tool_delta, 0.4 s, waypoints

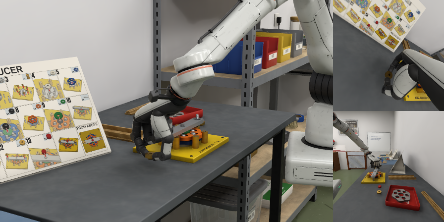R -38 473 1395, 0 100 0, -65 0 76, 11, tips 25 45 154, 25 90 156, 9 64 90, -14 59 80, -31 59 73. Base. Camera 501, 0 24 97, 100 0 0

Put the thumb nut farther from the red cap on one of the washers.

R438538455500500500489t501507498i501493497m500500500r500502499l501500500 B500500500
